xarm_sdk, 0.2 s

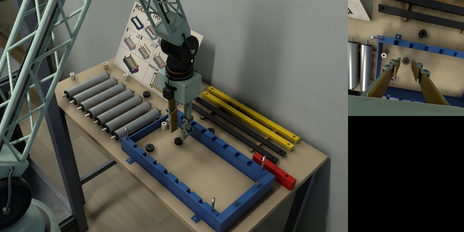R 656 26 68, 1 0 -100, 5 -100 0, 44. Camera -42 -694 990, 52 55 -65, 73 -68 0
arm.set_servo_cartesian([655.6, 26.0, 68.3, 179.8, -0.5, 2.9])
arm.set_gripper_position(212)

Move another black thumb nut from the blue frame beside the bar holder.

arm.set_servo_cartesian([652.8, 27.4, 57.3, 180.1, 0.2, 3.0])
